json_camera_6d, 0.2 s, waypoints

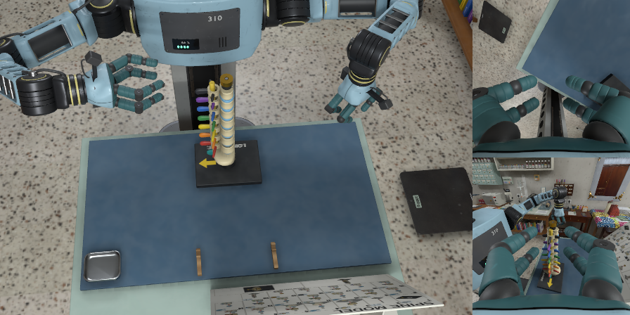R -164 -154 1064, 95 -16 28, 29 81 -51, 39, tips 19 -28 131, 19 28 131, -19 28 131, -19 -28 131. L 275 -108 1294, -1 53 85, -77 54 -34, 35, tips 18 25 110, 19 -25 110, -19 -25 109, -19 25 109. Base. Camera 1219, 1 -53 -85
{"right": {"position": [-0.164, -0.154, 1.064], "rotation": [0.146, -0.567, -0.811, 0.292, 0.808, -0.512], "gripper": 0.039, "thumb": [0.019, -0.028, 0.131], "index": [0.019, 0.028, 0.131], "middle": [-0.019, 0.028, 0.131], "ring": [-0.019, -0.028, 0.131]}, "left": {"position": [0.275, -0.108, 1.294], "rotation": [0.638, 0.657, -0.402, -0.770, 0.539, -0.341], "gripper": 0.035, "thumb": [0.018, 0.025, 0.110], "index": [0.019, -0.025, 0.110], "middle": [-0.019, -0.025, 0.109], "ring": [-0.019, 0.025, 0.109]}, "base": [0.000, 0.000, 0.000]}

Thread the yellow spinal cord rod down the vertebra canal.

{"done": true}
